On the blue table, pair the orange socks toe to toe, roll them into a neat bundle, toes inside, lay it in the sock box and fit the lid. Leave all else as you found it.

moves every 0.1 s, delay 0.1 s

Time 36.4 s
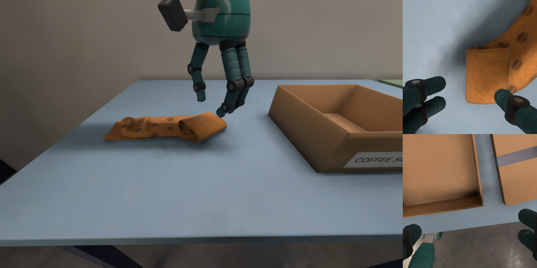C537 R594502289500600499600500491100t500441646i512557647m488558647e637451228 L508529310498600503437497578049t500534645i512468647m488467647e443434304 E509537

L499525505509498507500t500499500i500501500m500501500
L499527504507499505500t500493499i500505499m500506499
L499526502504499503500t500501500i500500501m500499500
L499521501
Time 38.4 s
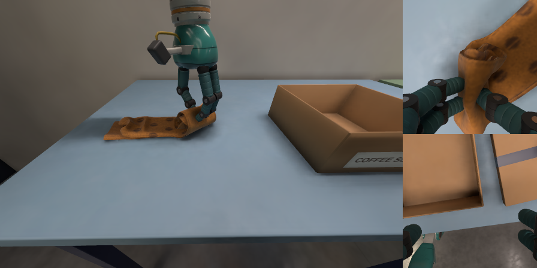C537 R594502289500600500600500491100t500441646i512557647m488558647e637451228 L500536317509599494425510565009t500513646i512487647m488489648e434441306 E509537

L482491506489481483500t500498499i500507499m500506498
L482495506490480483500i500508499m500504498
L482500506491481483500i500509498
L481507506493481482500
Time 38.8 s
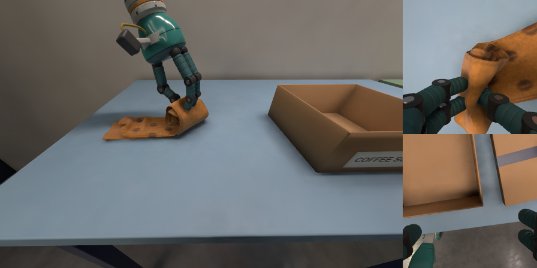C537 R594502289499600500600500491100t500441646i512557647m488558647e637451228 L493533320537592485416540537008t500515647i512490648m488490648e412446302 E509537

L481513506495481482500i500509498
L481516505496481482500t500490496i500508497m500509497
L483516504496482483500t500484493i500512494m500513494
L489508503498489490500t500490495i500504496m500506496
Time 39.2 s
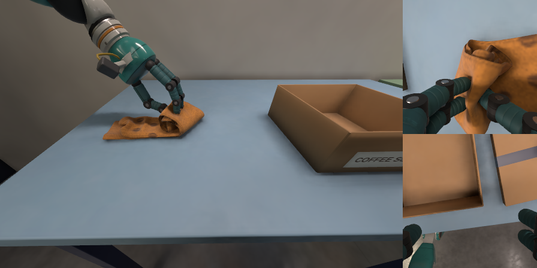C537 R594502289499600500600500491100t500441646i512557647m488558647e637451228 L485538323563577493424564510006t500515647i512493648m488491648e395455293 E509537

L496499501499496497500t500502498i500492498m500493498
L501495500t500511499i500484498m500484499
L500496499500500500500t500513500i500484499m500484500
L494497500t500511500i500487500m500487500
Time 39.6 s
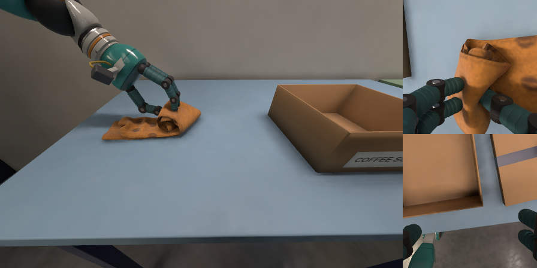C537 R594502289500600500600500491100t500441646i512557647m488558647e637451228 L484538323568573496427568504020t500520645i512483646m488483646e389458289 E509537

L488497501t500504500i500494500m500495500
L485498501
L485499500500501501500
L483498501501504505500
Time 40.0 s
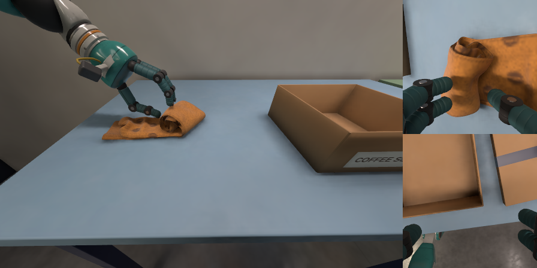C537 R594502289500600499600500491100t500441646i512557647m488558647e637451228 L478537323568573496427568504035t500527645i512474646m488474646e387458287 E509537

L481494502501509510500t500501500i500499500m500499500
L484482502502513515500
L493472501503515518500t500503500i500498500m500498500
L511473498504516519500t500502500m500498500
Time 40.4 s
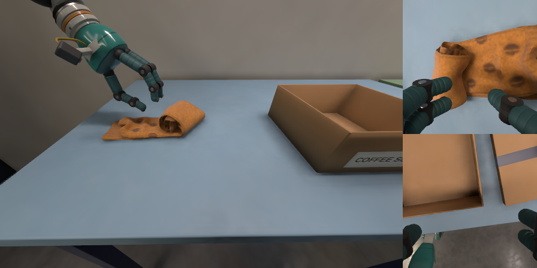C537 R594502289500600499600500491100t500441646i512557647m488558647e637451228 L471531324554584489418555517037t500527645i512474646m488474646e387453286 E509537

L528480496505516520500t500503500i500497500m500497500
L537490494507516520500
L541496493509516519500t500502500i500497500m500497500e558480528
L541500492509516517500e561481523
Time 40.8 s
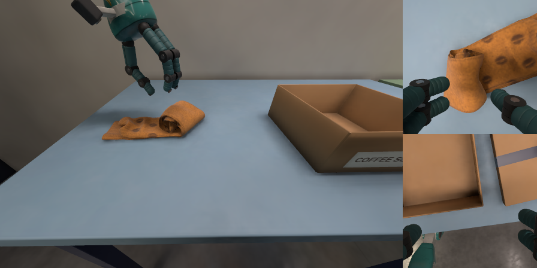C537 R594502289500600499600500491100t500441646i512557647m488558647e637451228 L482525322524596488413527542042t500530645i512471646m488471647e402443296 E509537

L539500492509515516500t500502500e561486518
L531500493508512512500t500501500
L521500495506509508500
L510500498504504504500
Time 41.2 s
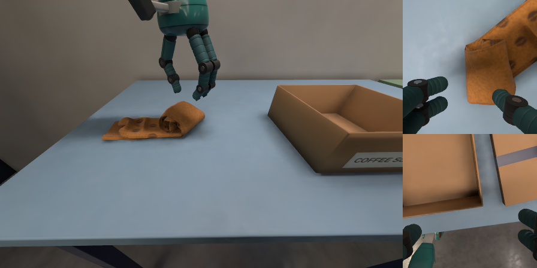C537 R594502289500600499600500491100t500441646i512557647m488558647e637451228 L497525319502600498421503561045t500532645i512470646m488469647e427438304 E509537

L503500499501501501500
hold
hold
L498507501503496503500t500501500i500499500m500499500
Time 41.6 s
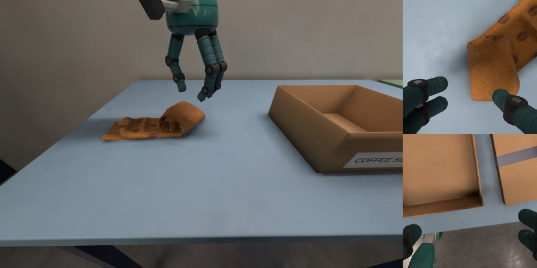C537 R594502289500600499600500491100t500441646i512557647m488558647e637451228 L498525319500600500422500562045t500532645i512470646m488469647e431437304 E509537

L496515503506491507500t500502500i500498500m500498500
L495522503507486511500
L494526504507484513500
L495529503505488510500
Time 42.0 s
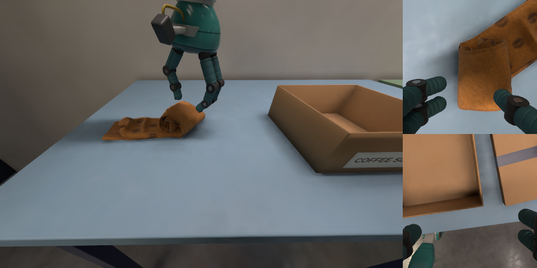C537 R594502289500600499600500491100t500441646i512557647m488558647e637451228 L496532320487599507414485549048t500533645i512468646m488468646e437437305 E509537

L497528502503494505500
L498522501
L499515500t500496500i500504500m500504500
L498508501t500495500m500505500
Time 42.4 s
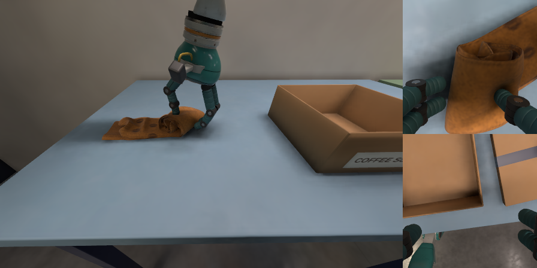C537 R594502289500600499600500491100t500441646i512557647m488558647e637451228 L495543321479597509412477541049t500534645i512468646m488468646e445443307 E509537

L496502502500500500500i500505500
L495499503t500495500i500505500m500505500
L494499503t500495500m500505500
L494499503t500496500i500504500m500505500
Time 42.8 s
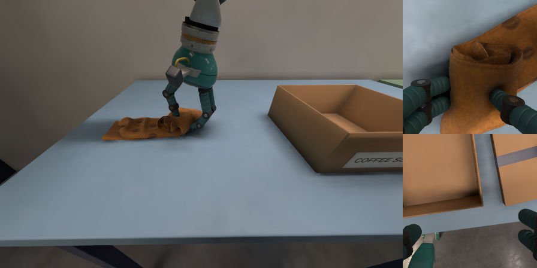C537 R594502289500600499600500491100t500441646i512557647m488558647e637451228 L493544322479597509412477541037t500528645i512473646m488473646e444444307 E509537

L494499503t500496500i500504500m500505500
L494499503t500496500i500504500m500505500
L495500502t500496500i500504500m500505500
L497500501t500496500i500504500m500505500
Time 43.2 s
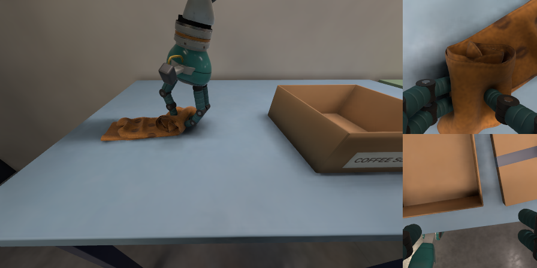C537 R594502289500600499600500491100t500441646i512557647m488558647e637451228 L490543323479597509412477541027t500522645i512478646m488479647e442444307 E509537

L498499500499499499500t500496500i500504500m500505500e497496499
L495491500496497490500i500504500m500505500
L490482500492495480500t500496500i500504500m500505500
L485480500491493476500t500496500i500505500m500505500
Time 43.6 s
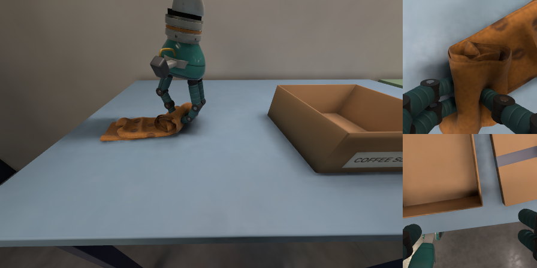C537 R594502289499600499600501491100t500441646i512557647m488558647e636451228 L489540323489599505409488539019t500519645i512482646m488484647e437442306 E509537

L482482500492491476500t500496500i500505500m500505500
L480486499493488476500t500496500i500505500m500506500
L478489498494486477500t500495500i500505500m500506499
L477495498495486478500t500495500i500505500m500507499
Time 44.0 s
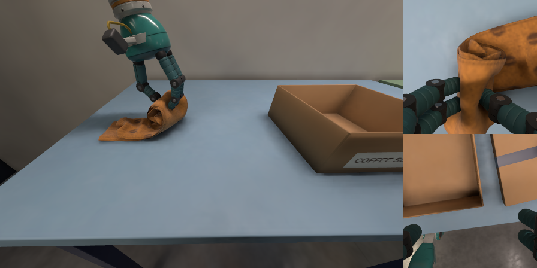C537 R594502289499600500600501491100t500441646i512557647m488558647e637451228 L482533322525597495406526524012t500516646i512486647m488488648e409443299 E509537

L478501498496487479500t500494500i500506500m500507499
L480508498497488481500t500499499i500507499m500507499
L481512499499488482500i500508499m500508499
L482516498500488483500i500508498m500509498
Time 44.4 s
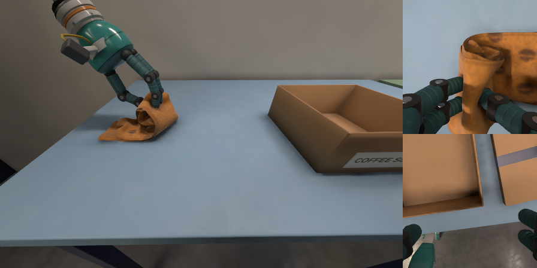C537 R594502289499600500600500491100t500441646i512557647m488558647e637451228 L473534322554584498416554504010t500516647i512489648m488490648e388450287 E509537

L483516498500489484500i500497499m500496498
L489507499500494490500t500505498i500485498m500484497
L496497500500498497500t500513498i500476497m500475496
L501493500t500515498i500477497m500476496
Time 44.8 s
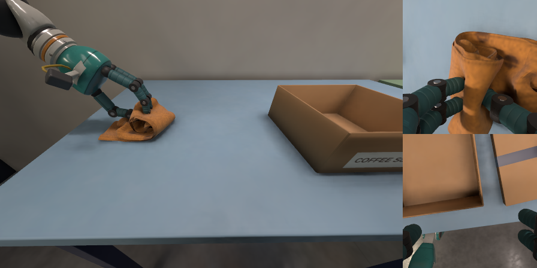C537 R594502289500600500600500491100t500441646i512557647m488558647e637451228 L468538321568573506427568495019t500519646i512484647m488484646e379456278 E509537

L499495499t500509500i500490500m500489500
L494496499t500502500i500499501m500499501
L488497499t500498501i500504502m500504503
L486499499
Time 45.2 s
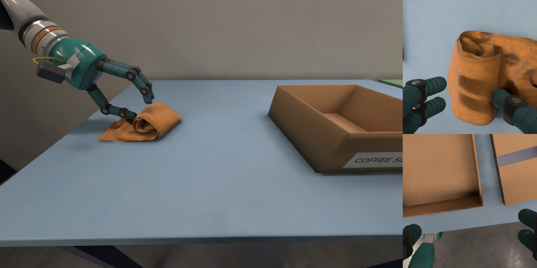C537 R594502289500600499600500491100t500441646i512557647m488558647e637451228 L466536321568573506427568494045t500531645i512469646m488469645e378455276 E509537

L485499499i500501500m500500501
L483497499499502505500t500501500m500501500
L480493499499504510500i500499500m500500499
L484482499499507515500
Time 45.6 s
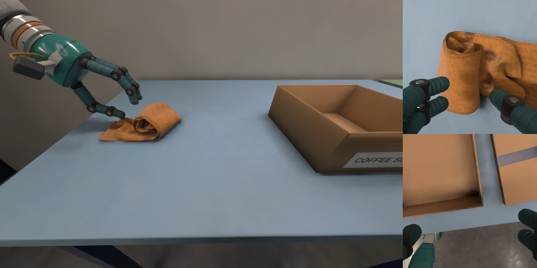C537 R594502289500600499600500491100t500441646i512557647m488558647e637451228 L459535320564577504423564495042t500529645i512471646m488470647e375454273 E509537

L494473499499508518500t500502500i500498500m500499500
L513475500500509520500
L531484500501509520500t500502500i500498500m500498500e532486536
L540492501502509521500m500498500
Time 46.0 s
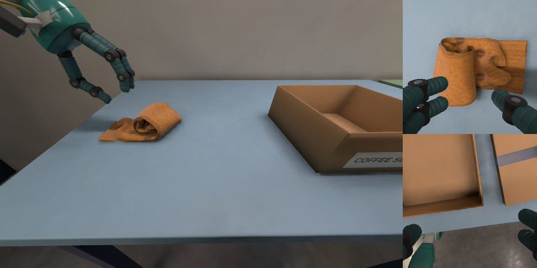C537 R594502289500600499600500491100t500441646i512557647m488558647e637451229 L459526320542591497409542506045t500531645i512470646m488470647e379447275 E509537

L542497501503508520500t500502500i500498500m500498500
L542499500503508519500
L539500499503508518500t500502500m500498500
L532500499503507515500i500499500
